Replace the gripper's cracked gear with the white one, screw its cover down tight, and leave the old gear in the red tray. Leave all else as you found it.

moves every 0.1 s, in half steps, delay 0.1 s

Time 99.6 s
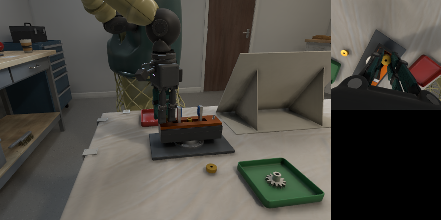C522 R497554385500600500443500582021e400428409

R500494503500400500500
R500494503500400500500e481524497
R500494503500400500500
R500494503500400500500e483522497
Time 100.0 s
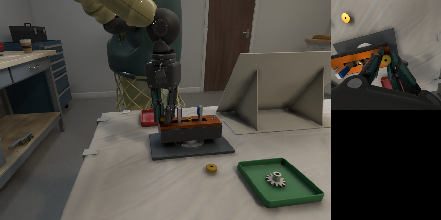C522 R497554385500600500404500529021e397432408

R500494503500398500500
R500494503500398500500e486518498
R500492503500400500500
R500492503500402500500e479526498
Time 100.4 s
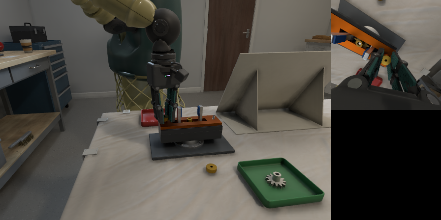C522 R497553385500600500411500454021e394437408

R500492503500416500500e476532497
R500492503500438500500e484520499
R500492503500464500500
R500496503500486500500
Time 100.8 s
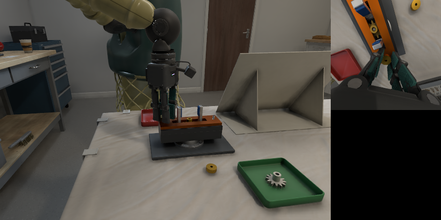C522 R497553385500600500454500411021e391442407

hold
hold
R500494500
R501488502
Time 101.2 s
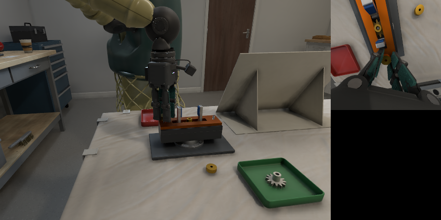C522 R497552385501600500460500408021e391442407

R501480502
R500478500500502500500
R500480500500508500500
R498484501501516502500
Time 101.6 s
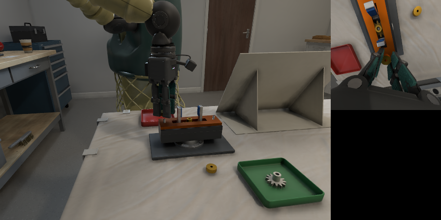C522 R497549385500600500459500409021e390440408

R497482500501526502500
R495480496500534500500e490494507
R490488497500536500500e489500505
R485496496500536500500e489500505
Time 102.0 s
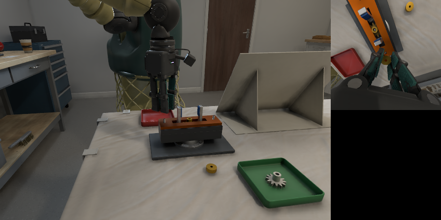C522 R496545384500600500443500418021e389438409

R477500492498536501500e481500508
R470500489498536501500
R465502488500536500500
R460504489500536500500
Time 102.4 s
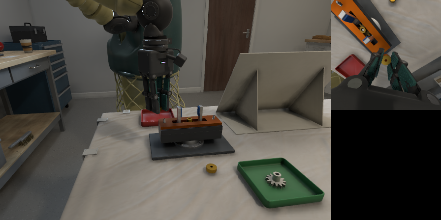C522 R490545382500600500420500439021e383439412

R461504486500534500500
R461506486500534500500
R465508488498536501500e471514511
R468510489500536503500e479512508
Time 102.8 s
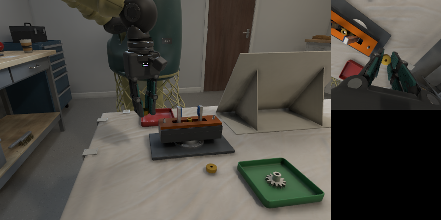C522 R482546379501600500408501460021e377440414

R470512489501536502500
R472516488500536500500
R472522488500536500500
R472528488500536500500
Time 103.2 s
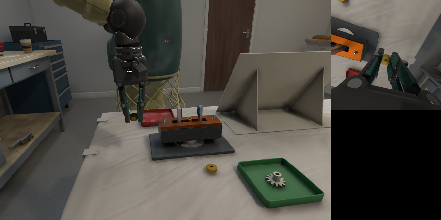C522 R475549377500600500401500487021e373442416

R476532490498536501500
R479536490498536501500e492518499
R484538491500536500500
R487538495500536500500
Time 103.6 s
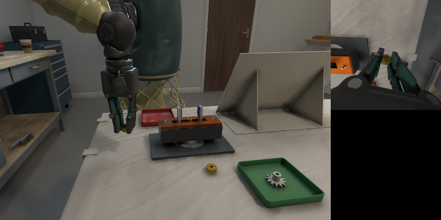C522 R469558374500600500402500519021e370446416

R492538496498536501500
R496538498498534501500
R497538500500534500500
R500538500499534498500e506516491
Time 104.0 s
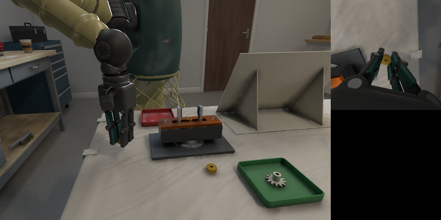C522 R467566373499600500409499542021e373447414

R501532502499528498500
R501524502500520500500
R501514502500510500500
R501510502
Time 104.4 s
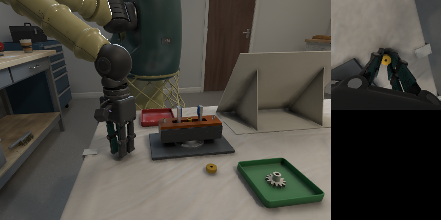C522 R467573373500600500421500561021e375450412

R500506500
R500506500
hold
hold
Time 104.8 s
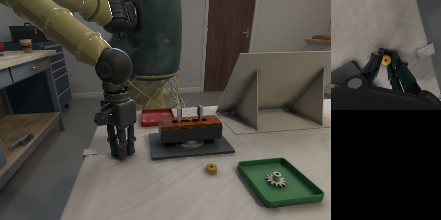C522 R467575373500600500421500561021e375450412

R500500500500502500517
hold
hold
hold
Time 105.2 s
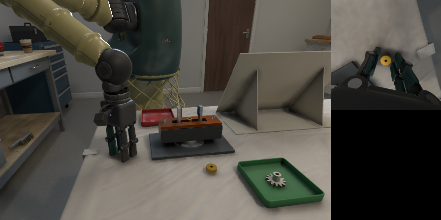C522 R467575372500600500421500562038e375450412

R501496502
R500486500
R498474501
R498462501500506500500
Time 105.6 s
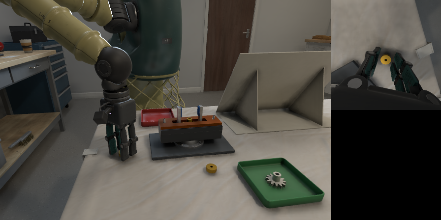C522 R467573372500600500421500562038e375450412

R500458503500514500500e485490513
R501470502e487496509
hold
hold
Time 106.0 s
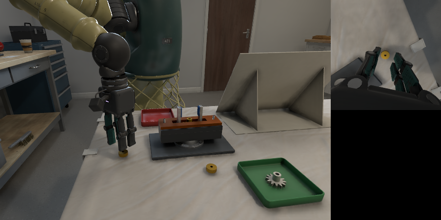C522 R466566373500600500425500566038e372448414

hold
R503468505500510500506
R507436507500518500513
R516424509500520500500
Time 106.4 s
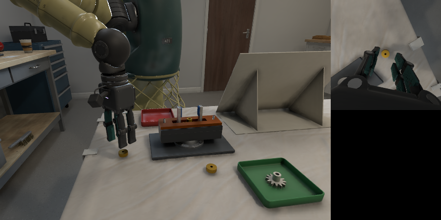C522 R467560373501600500430500571051e370445416

R523432508501522502507e501474509
R532438511501526502500e514472502
R541444513500528500504e523468498
R553454517500528500500e536464492
